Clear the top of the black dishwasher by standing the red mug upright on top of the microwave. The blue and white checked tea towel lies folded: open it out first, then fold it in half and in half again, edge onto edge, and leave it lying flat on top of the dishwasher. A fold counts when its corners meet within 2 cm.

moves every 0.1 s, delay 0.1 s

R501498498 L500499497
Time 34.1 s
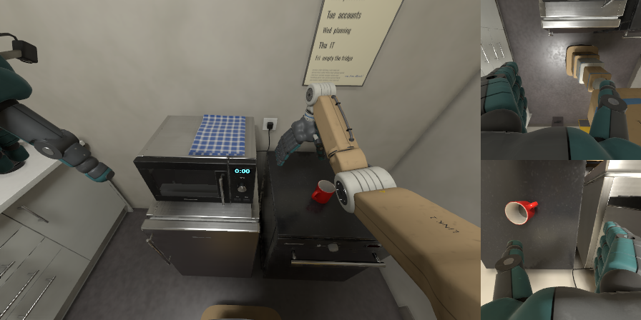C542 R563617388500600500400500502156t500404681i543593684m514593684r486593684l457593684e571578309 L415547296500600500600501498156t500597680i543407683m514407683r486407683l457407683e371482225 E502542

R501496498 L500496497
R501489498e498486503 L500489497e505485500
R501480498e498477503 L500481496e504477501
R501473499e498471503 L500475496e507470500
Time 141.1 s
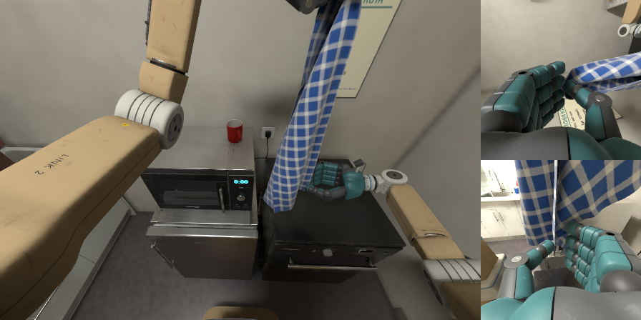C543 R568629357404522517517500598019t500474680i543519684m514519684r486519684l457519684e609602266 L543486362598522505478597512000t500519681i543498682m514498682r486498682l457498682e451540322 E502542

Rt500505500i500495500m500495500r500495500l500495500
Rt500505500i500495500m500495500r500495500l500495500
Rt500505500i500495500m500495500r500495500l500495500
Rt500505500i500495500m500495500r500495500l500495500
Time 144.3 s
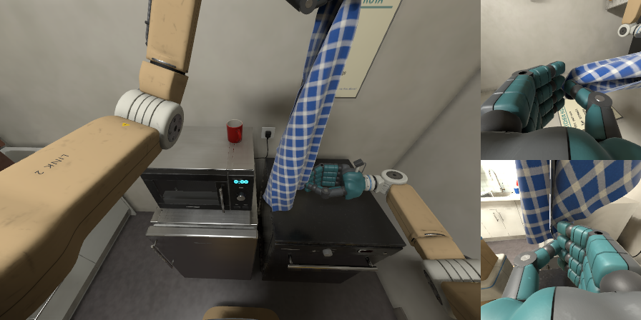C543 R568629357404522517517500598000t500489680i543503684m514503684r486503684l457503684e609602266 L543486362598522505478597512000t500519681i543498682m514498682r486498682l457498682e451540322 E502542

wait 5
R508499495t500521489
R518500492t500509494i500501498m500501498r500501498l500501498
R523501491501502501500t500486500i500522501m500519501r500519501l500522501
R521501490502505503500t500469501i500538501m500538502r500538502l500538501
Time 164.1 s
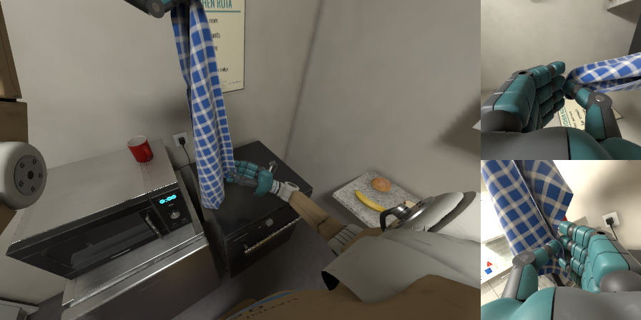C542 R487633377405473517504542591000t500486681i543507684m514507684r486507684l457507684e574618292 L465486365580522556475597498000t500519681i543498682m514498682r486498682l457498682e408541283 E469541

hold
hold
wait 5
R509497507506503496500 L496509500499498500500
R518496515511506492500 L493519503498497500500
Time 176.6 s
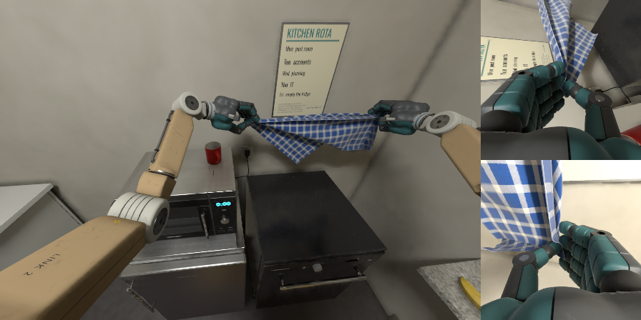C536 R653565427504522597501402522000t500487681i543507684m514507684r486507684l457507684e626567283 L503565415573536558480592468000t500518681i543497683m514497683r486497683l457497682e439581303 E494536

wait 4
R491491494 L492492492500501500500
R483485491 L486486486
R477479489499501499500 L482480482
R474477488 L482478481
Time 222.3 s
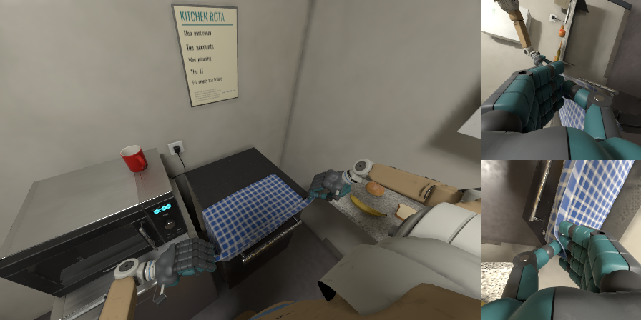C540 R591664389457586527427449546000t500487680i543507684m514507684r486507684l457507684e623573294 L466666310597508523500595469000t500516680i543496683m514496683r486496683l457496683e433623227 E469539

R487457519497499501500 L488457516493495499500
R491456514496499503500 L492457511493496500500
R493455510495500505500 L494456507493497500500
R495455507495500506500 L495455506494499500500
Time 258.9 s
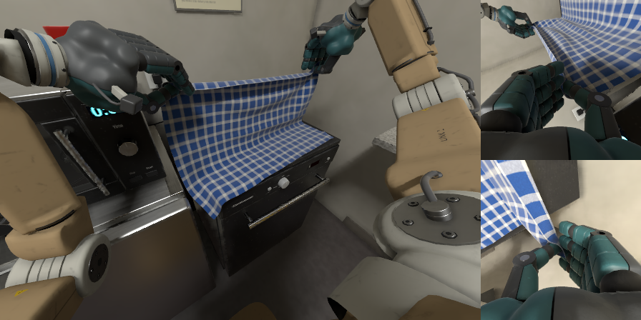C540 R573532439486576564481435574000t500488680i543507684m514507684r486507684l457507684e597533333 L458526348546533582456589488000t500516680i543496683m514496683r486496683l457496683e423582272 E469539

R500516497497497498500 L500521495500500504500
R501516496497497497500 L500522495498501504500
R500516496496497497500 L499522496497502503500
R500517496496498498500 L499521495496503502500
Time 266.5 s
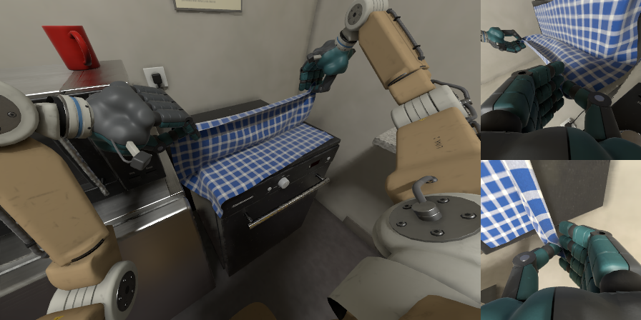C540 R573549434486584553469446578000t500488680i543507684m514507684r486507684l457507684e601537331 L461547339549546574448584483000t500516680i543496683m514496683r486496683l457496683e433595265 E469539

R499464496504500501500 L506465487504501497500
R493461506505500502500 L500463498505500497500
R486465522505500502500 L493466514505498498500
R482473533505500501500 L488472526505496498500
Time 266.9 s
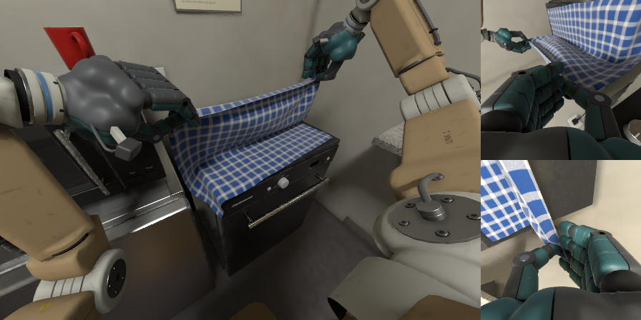C540 R572535433485581557470441575000t500488680i543507684m514507684r486507684l457507684e599532332 L463534335551539577452587487000t500516680i543496683m514496683r486496683l457496683e427588270 E469539

R482488531505500500500 L488487528504495499500
R487503522506500500500 L490502522503495500500
R496523508504501500500 L496522508501498503500
R501539497501501499500 L499539497498501505500
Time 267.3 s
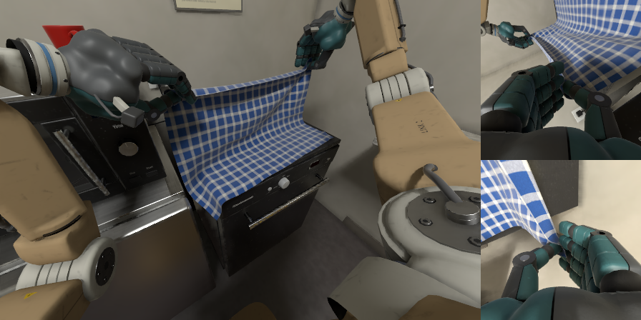C540 R566530446483577562470436571000t500488680i543507684m514507684r486507684l457507684e584531341 L459528346546535581454588488000t500516680i543496683m514496683r486496683l457496683e426584271 E469539

R503547490498500499500 L500547490494504505500
R502546486496500499500 L500545488491506504500
R503537483494500499500 L499536488490505502500
R505526483493500498500 L498526489491503501500
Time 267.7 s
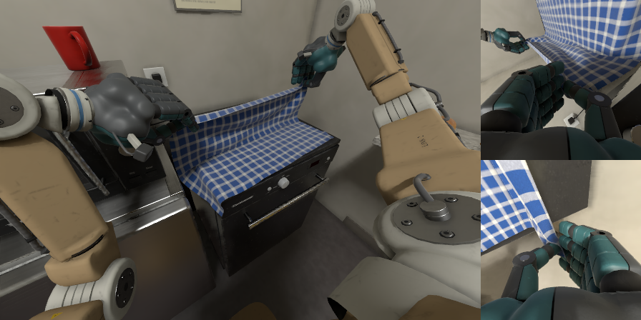C540 R566548444485578560470438573000t500488680i543507684m514507684r486507684l457507684e593541336 L459547343548544576447584485000t500516680i543496683m514496683r486496683l457496683e433594266 E469539

R505513488495500499500 L498513493
hold
L499499498499500500500
hold
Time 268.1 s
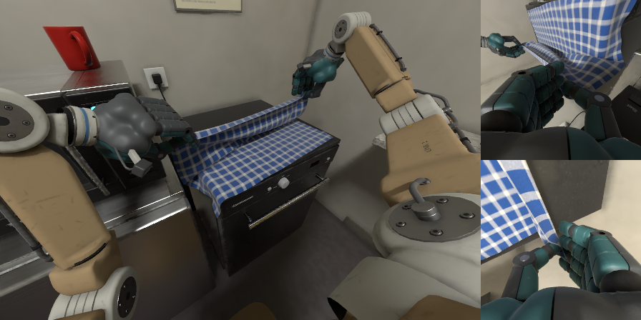C540 R568556440486582555469444577000t500488680i543507684m514507684r486507684l457507684e596543334 L459555341549550571446582480000t500516680i543496683m514496683r486496683l457496683e434597264 E469539

hold
hold
hold
hold
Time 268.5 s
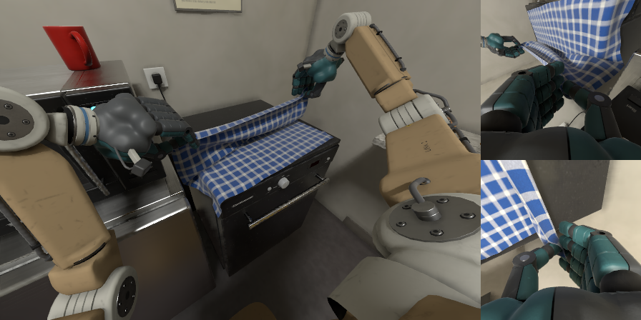C540 R568556440486583555469444577000t500488680i543507684m514507684r486507684l457507684e596543334 L459555341549551571446582479000t500516680i543496683m514496683r486496683l457496683e433597264 E469539

hold
hold
hold
hold
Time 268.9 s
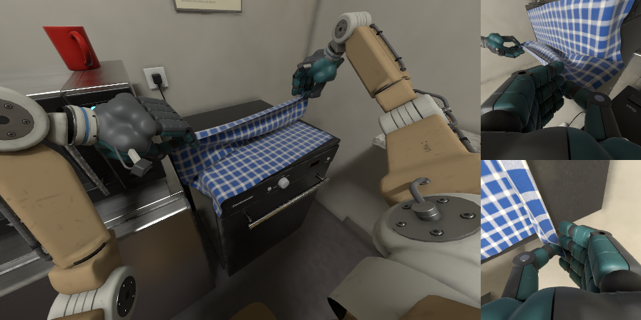C540 R568556440486583555469444577000t500488680i543507684m514507684r486507684l457507684e596543334 L459555341549551571446582479000t500516680i543496683m514496683r486496683l457496683e433597264 E469539

hold
L500498498
hold
hold
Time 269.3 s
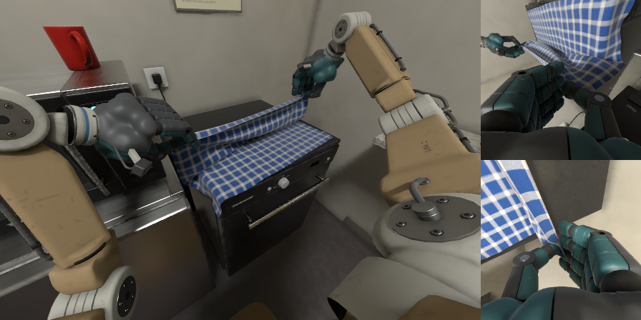C540 R567556440486583555469444577000t500488680i543507684m514507684r486507684l457507684e596543334 L459555341549551571446582479000t500516680i543496683m514496683r486496683l457496683e433597264 E469539

L499498498
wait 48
R499497499 L499496498
R495493506502499500500 L500488499503499500500
R489489513504497501500 L501479501507498500500
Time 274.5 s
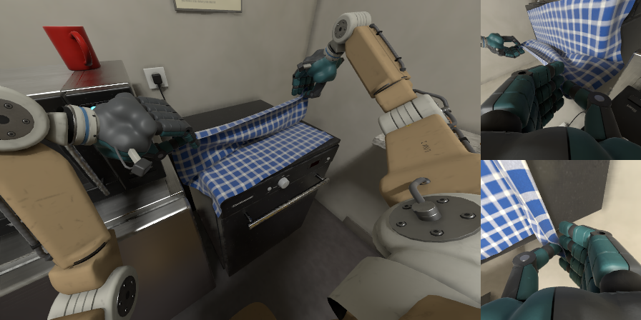C540 R567556440486583555469444577000t500488680i543507684m514507684r486507684l457507684e596543334 L459554341549551571446582479000t500516680i543496683m514496683r486496683l457496683e433597264 E469539

R485487516505497501500 L501474501508497499500
R484487517506498501500 L501473500508497499500
R484487516506498501500 L500474500507496498500
R484487516506497501500 L501474500506496498500
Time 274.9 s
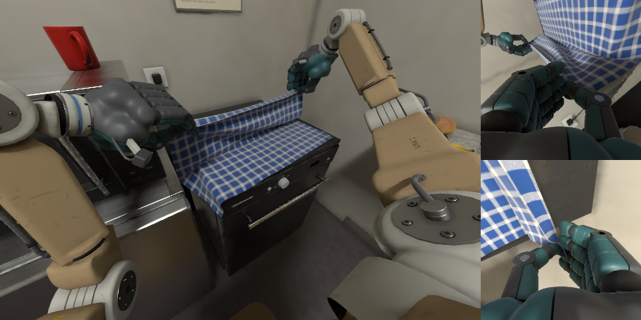C540 R562552447482579559467439572000t500488680i543507684m514507684r486507684l457507684e588543339 L459545342547543577448584485000t500516680i543496683m514496683r486496683l457496683e434594266 E469539

R484486515506497501500 L501474500505497498500
R483487515506497502500 L500474501503498498500
R483490515505498502500 L499482502502499498500
R485493514505498501500 L498490503
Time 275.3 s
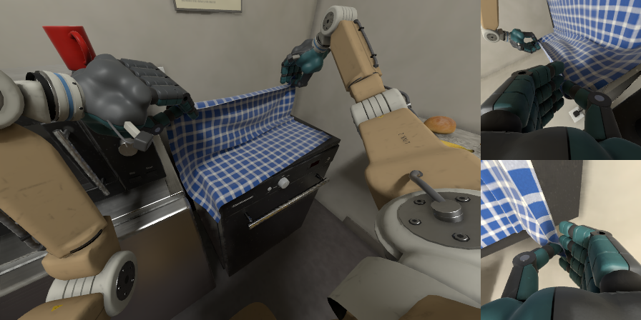C540 R555547455477574563465433566000t500488680i543507684m514507684r486507684l457507684e580541343 L460534343544536582451586488000t500516680i543496683m514496683r486496683l457496683e432590269 E469539

R485494514505497501500 L498494503
R487494514505498501500 L498494503500500499500
R485495513505498502500 L498494503
R485496511505498502500 L497496502
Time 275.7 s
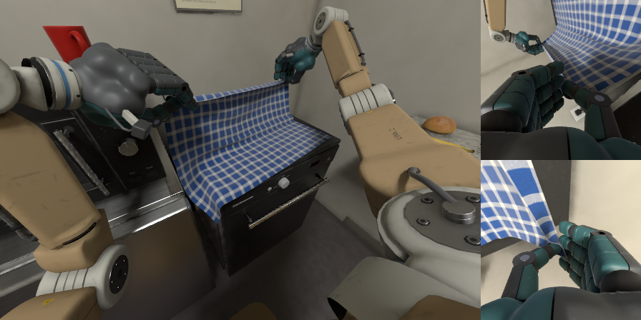C540 R548545462473570567464429560000t500488680i543507684m514507684r486507684l457507684e573539345 L459532346544535582452587489000t500516680i543496683m514496683r486496683l457496683e430587270 E469539

R490500505 L499505499500501501500
R496506499502500500500 L500514496500501502500
R499509497 L501519494499501502500
R500510497 L501519494498502502500
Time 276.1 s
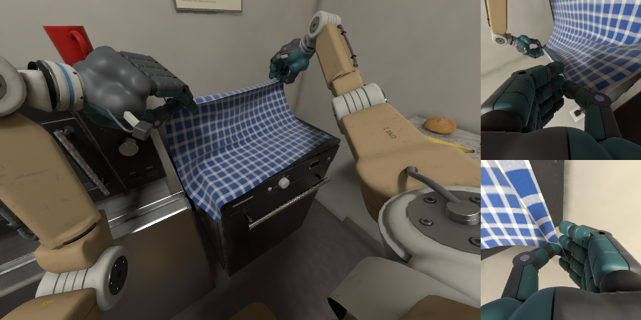C540 R544546465471567569464426557000t500488680i543507684m514507684r486507684l457507684e571540346 L459534346545536582451587489000t500516680i543496683m514496683r486496683l457496683e431589269 E469539

R498509496 L499519494497503502500
R497510495 L498519494495503502500
R497509495 L498519494494503502500
R499509495 L499519494494503501500
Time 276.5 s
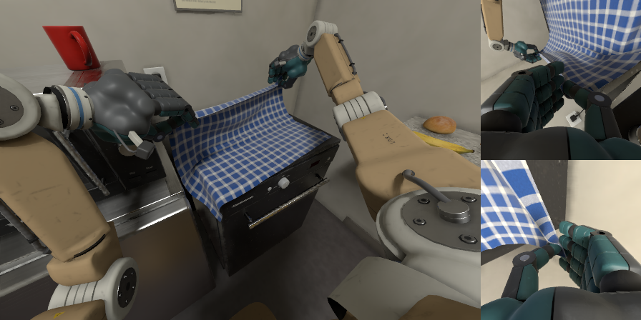C540 R543551465471566569464426556000t500488680i543507684m514507684r486507684l457507684e572545345 L459543345546541579448585487000t500516680i543496683m514496683r486496683l457496683e434594266 E469539

R505508490498501499500 L499517492494503501500
R513505483496503499500 L499515491494502501500
R524499474494504498500 L499510492495501501500
R534495469492505497500 L501503494
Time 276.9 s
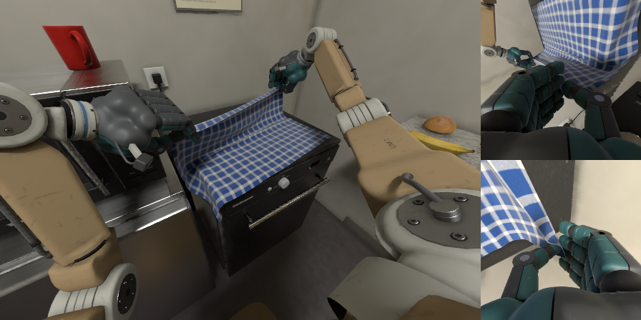C540 R545555461473568568465427559000t500488680i543507684m514507684r486507684l457507684e577548343 L459552342549548573447583481000t500516680i543496683m514496683r486496683l457496683e434596264 E469539

R540491465491506497500
R540491464490506497500
R538490462489506497500 L499499498
R535490462490505497500 L499499497
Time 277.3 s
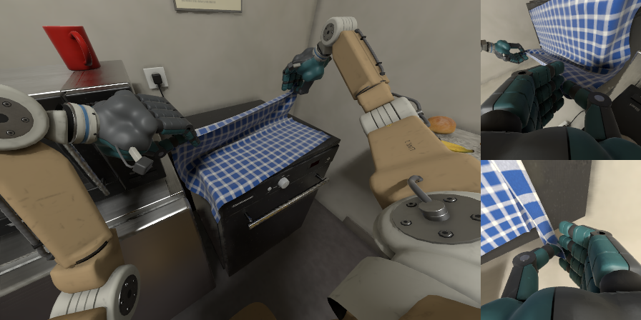C540 R560554448481577561467437570000t500488680i543507684m514507684r486507684l457507684e589545338 L459553341549550572446582480000t500516680i543496683m514496683r486496683l457496683e434596264 E469539

R530491464492502497500
R526494469493500498500 L500498497
R516496480
R506497491498499500500
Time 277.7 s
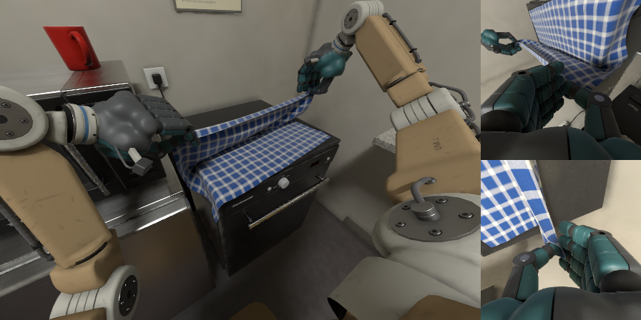C540 R572551434487584552467446578000t500488680i543507684m514507684r486507684l457507684e601538331 L459553341549550572446582480000t500516680i543496683m514496683r486496683l457496683e434597264 E469539

hold
hold
hold
R501498497 L500498497500501500500
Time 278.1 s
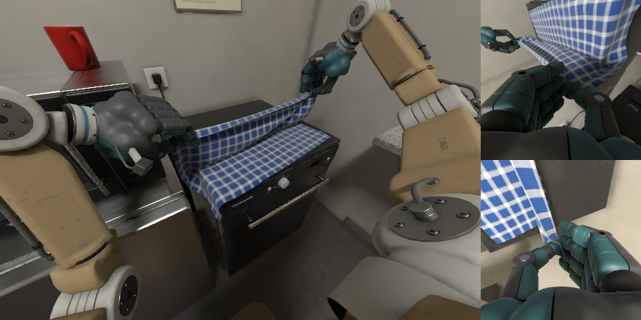C540 R574551433486585551467448578000t500488680i543507684m514507684r486507684l457507684e602537330 L459554341549550572446582480000t500516680i543496683m514496683r486496683l457496683e434597264 E469539

R502498497
R502499496
hold
R501498497
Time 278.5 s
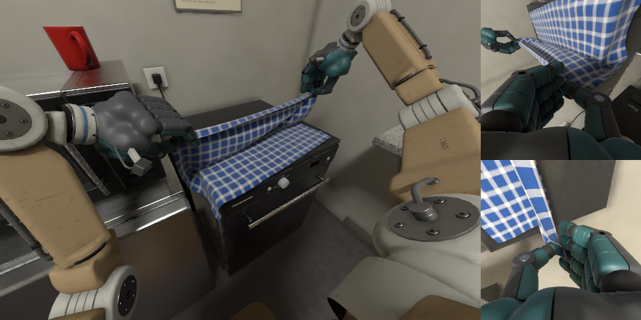C540 R574551432486585551467448579000t500488680i543507684m514507684r486507684l457507684e602536329 L459553341549550571446582480000t500516680i543496683m514496683r486496683l457496683e434597264 E469539

hold
hold
hold
hold
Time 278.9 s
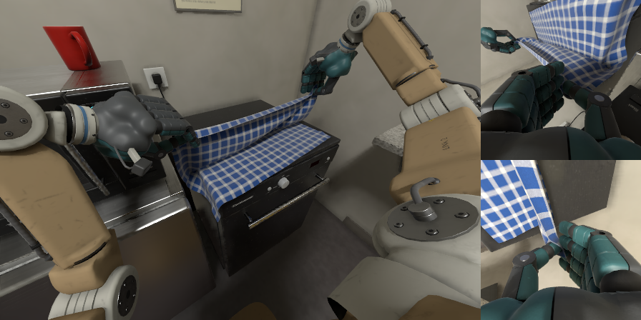C540 R574551432486585551467448579000t500488680i543507684m514507684r486507684l457507684e603536329 L459553341549550571446582480000t500516680i543496683m514496683r486496683l457496683e434597264 E469539

hold
hold
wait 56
R493493509501500500500 L500486500504498500500
R485489521503499501500 L500474502508497499500
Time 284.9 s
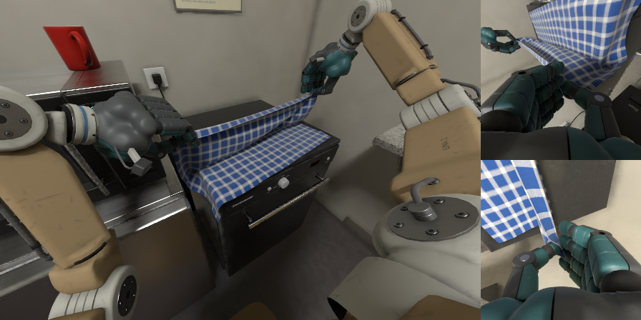C540 R574551432486585551467448579000t500488680i543507684m514507684r486507684l457507684e602536329 L459553341549550571446582480000t500516680i543496683m514496683r486496683l457496683e434597264 E469539

R478488526504497501500 L499469503509496499500
R478487526505496501500 L498470503508495498500
R478486524506496501500 L500468502507496498500
R479487523506496501500 L500470502505497497500
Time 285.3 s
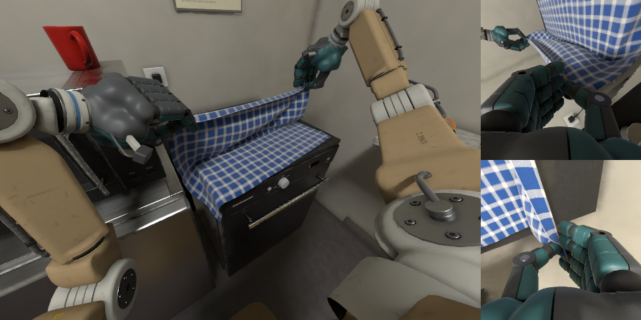C540 R567547443482583553465444575000t500488680i543507684m514507684r486507684l457507684e588538339 L459542343546541579449585486000t500516680i543496683m514496683r486496683l457496683e434593266 E469539

R479494522506497501500 L499480503503498498500
R480501520506497501500 L499490504
R481505519506498501500 L499495505
R482505517505498501500 L499497503
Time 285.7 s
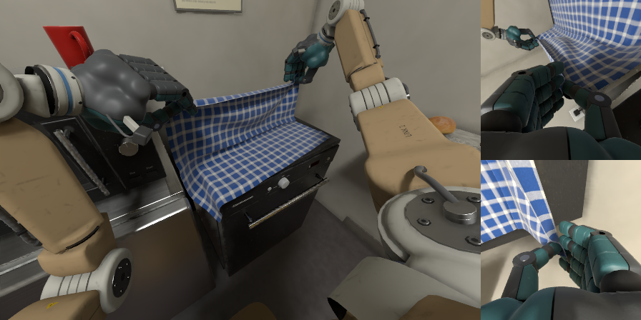C540 R558545453477578558462438569000t500488680i543507684m514507684r486507684l457507684e577536344 L459534345544536582451586488000t500516680i543496683m514496683r486496683l457496683e431589269 E469539

R487512509503499501500 L499507498500501500500
R494520499 L499517494498502502500
R498525494 L501522492497503502500
R499526494500500500500 L502523492496503502500
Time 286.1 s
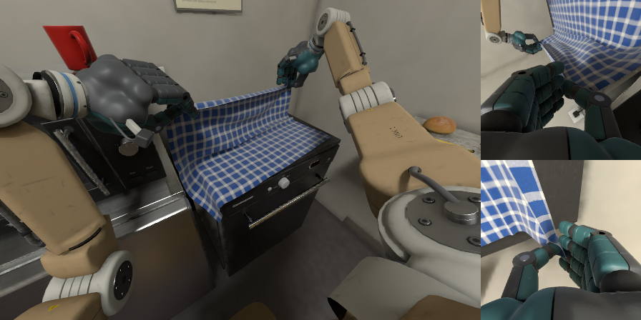C540 R552551458475576560461435566000t500488680i543507684m514507684r486507684l457507684e574540345 L459537345545537581450586488000t500516680i543496683m514496683r486496683l457496683e433591268 E469539

R498525494499500500500 L500523493494503502500
R496525494498500499500 L498523493492504502500
R495525493497500499500 L497523491492504501500
R496525491496500499500 L497523489492503501500
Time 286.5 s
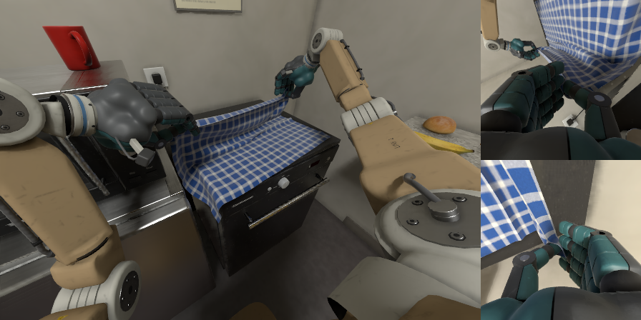C540 R551563457476577559461436566000t500488680i543507684m514507684r486507684l457507684e578548343 L459548343548545576447583484000t500516680i543496683m514496683r486496683l457496683e434595265 E469539

R500522484496500498500 L501521483492505501500
R505520476495500497500 L505519476493507500500
R510519473494500497500 L506522474495508498500
R512517476494500498500 L506523477496509497500
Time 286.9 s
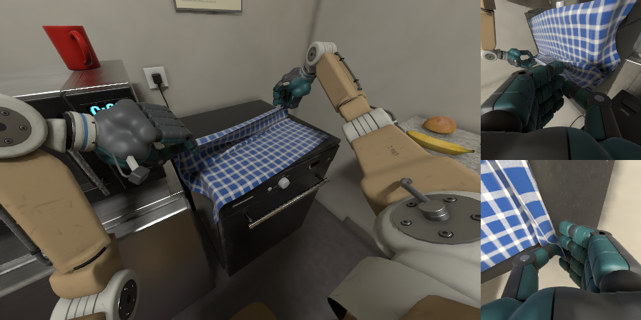C540 R551574451478581554459442570000t500488680i543507684m514507684r486507684l457507684e582554340 L460558336553553567446581479000t500516680i543496683m514496683r486496683l457496683e434599262 E469539

R508510485496500499500 L504514487497507497500
R503503494 L501504495
R501498498499500500500
hold
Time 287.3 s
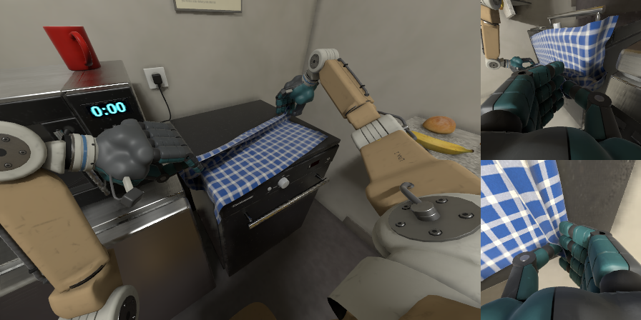C540 R553579445480584550458447573000t500488680i543507684m514507684r486507684l457507684e587556338 L462565331560553560447582480000t500516680i543496683m514496683r486496683l457496683e434604257 E469539

hold
hold
hold
R500498498
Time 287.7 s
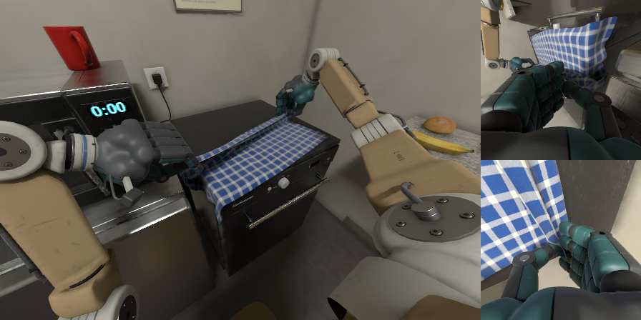C540 R554579445480585549458447574000t500488680i543507684m514507684r486507684l457507684e586555338 L462565331560553560447582480000t500516680i543496683m514496683r486496683l457496683e434604257 E469539

hold
hold
hold
hold
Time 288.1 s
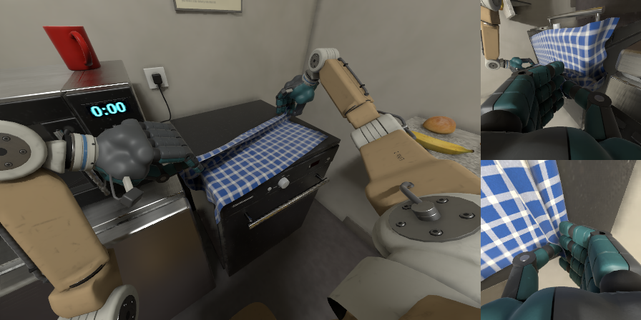C540 R554579445480585549458447574000t500488680i543507684m514507684r486507684l457507684e587555338 L462565331560553560447582480000t500516680i543496683m514496683r486496683l457496683e434604257 E469539

hold
hold
hold
hold
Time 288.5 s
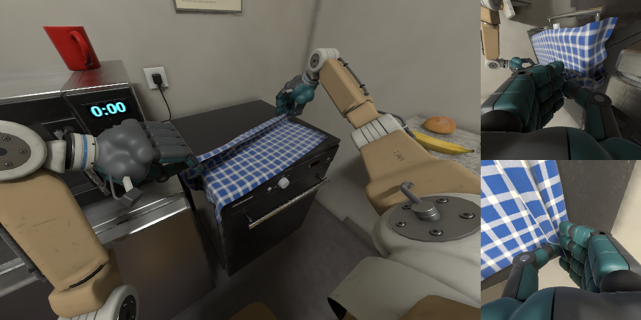C540 R554579445480585549458447574000t500488680i543507684m514507684r486507684l457507684e587555338 L462565331560553560447582480000t500516680i543496683m514496683r486496683l457496683e434604257 E469539

L499498498
hold
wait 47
R507503491499499499500 L503510491499505497500
R513509482498497497500 L507521483498509494500
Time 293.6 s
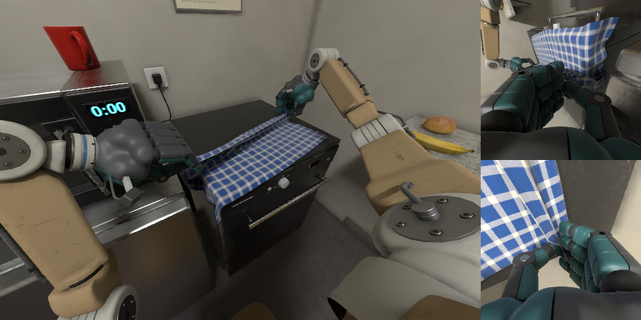C540 R554579445480585549458447574000t500488680i543507684m514507684r486507684l457507684e587555338 L462565331560553560447582480000t500516680i543496683m514496683r486496683l457496683e434604257 E469539

R517509476496496497500 L509525478498511491500
R518506473495496498500 L509522476497511491500
R520504473495496498500 L507517480496509493500
R522504474495495498500 L505512484496507495500
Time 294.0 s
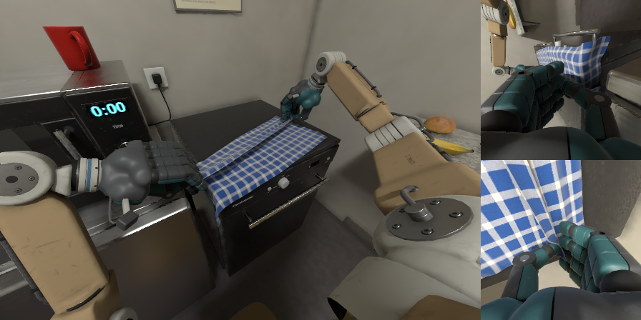C540 R560583437481588544452453574000t500488680i543507684m514507684r486507684l457507684e595555333 L466575323573547549454587485000t500516680i543496683m514496683r486496683l457496683e435611248 E469539

R523503476495495498500 L504507489496506495500
R523502477495496498500 L502504492496505496500
R522500478495496497500 L501502494497503498500
R521498479495495497500 L500501494
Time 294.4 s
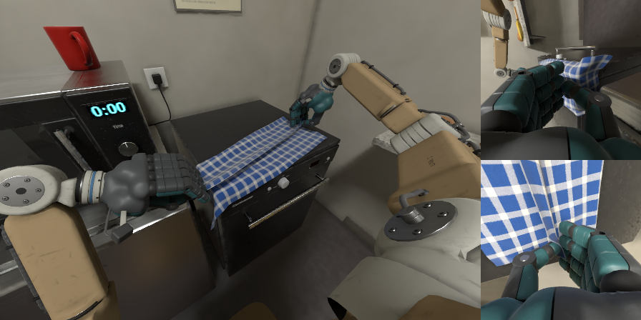C540 R569586427481591536446459574000t500488680i543507684m514507684r486507684l457507684e605550327 L468579319580544540459590484000t500516680i543496683m514496683r486496683l457496683e435614245 E469539

R519498480495495497500 L501500495
R517498482496496498500 L501500496
R514498486497496498500 L500500497
R510498489498496499500 L499499497
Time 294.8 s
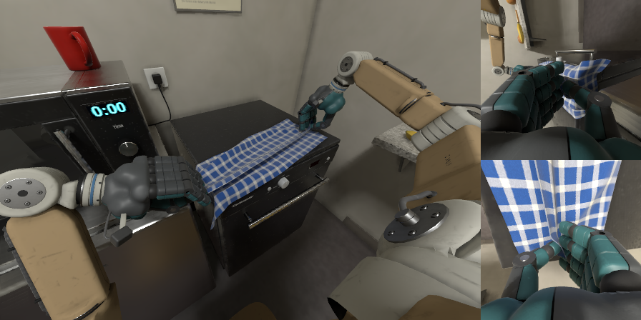C540 R577586420482594529439466572000t500488680i543507684m514507684r486507684l457507684e611544322 L469580318581544539459590483000t500516680i543496683m514496683r486496683l457496683e436615244 E469539

R506498493
R503498496 L499499498
hold
hold
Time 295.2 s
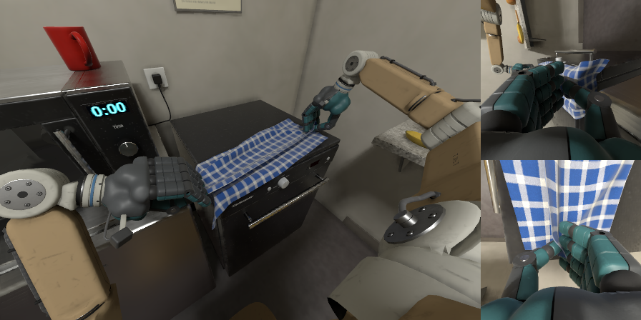C540 R579586417482595527437468570000t500488680i543507684m514507684r486507684l457507684e612541321 L469580317581544539459590483000t500516680i543496683m514496683r486496683l457496683e436615244 E469539

hold
hold
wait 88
R503498494500499499500 L500499495499500499500
R505499491 L501500493497501498500
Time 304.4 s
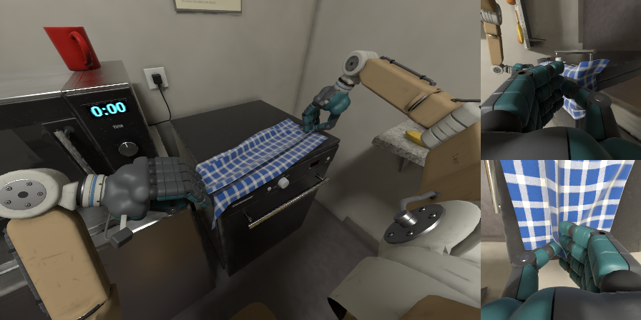C540 R579586417482595526437468570000t500488680i543507684m514507684r486507684l457507684e612542321 L469580317581544539459590483000t500516680i543496683m514496683r486496683l457496683e437615244 E469539

R507499489499499499500 L502500491497501498500
R508499489499498499500 L502500491497501498500
R507499489 L502500492497502498500
R506499491499499500500 L501500493497502498500
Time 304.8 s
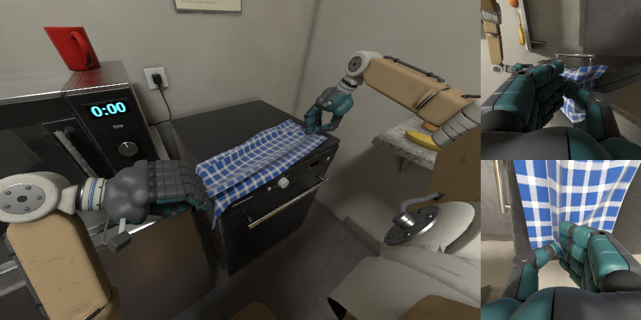C540 R581587414482595525435470569000t500488680i543507684m514507684r486507684l457507684e614538318 L470581315583543536462590480000t500516680i543496683m514496683r486496683l457496683e438616243 E469539

R504498494
L499499497499500500500
R501497497
L499498498
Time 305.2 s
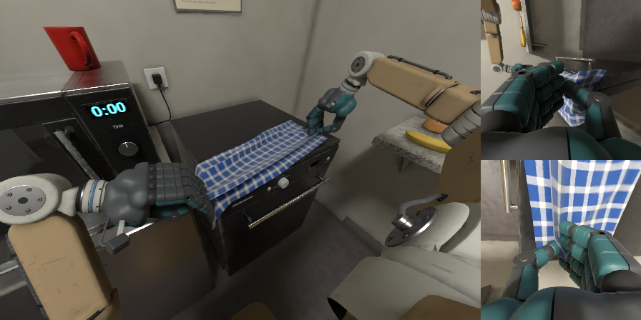C540 R583587412482596523434471569000t500488680i543507684m514507684r486507684l457507684e615536317 L471581313584543534463590478000t500516680i543496683m514496683r486496683l457496683e438616242 E469539

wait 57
Lt500479490i500507496m500507496r500507496l500507496
Lt500490495i500498499m500498499r500498499l500498499
Lt500504499i500488500m500488500r500488500l500488500
Lt500512501i500483500m500483500r500483500l500483500
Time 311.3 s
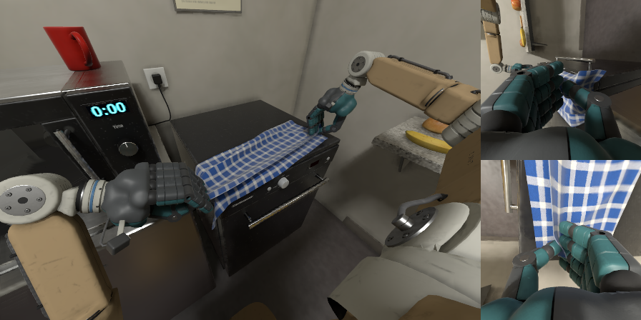C540 R583587412482596523434471569000t500488680i543507684m514507684r486507684l457507684e615535317 L471581313584543534463590477000t500515679i543493683m514493683r486493683l457493683e438616242 E469539

Lt500515502m500484500r500484500
Lt500511501i500490500m500489500r500489500l500490500
Lt500506500m500495500r500495500
Lt500502500
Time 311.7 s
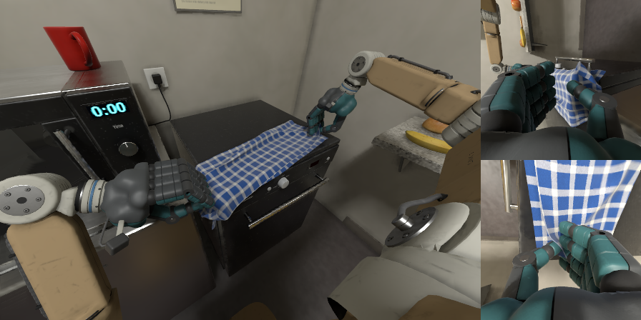C540 R583587412482596523434471569000t500488680i543507684m514507684r486507684l457507684e615535317 L471581313584543534463590477024t500526680i543477683m514477683r486477683l457477683e437616242 E469539

L497497496
L491495489
L485492483500498500500
L480489479
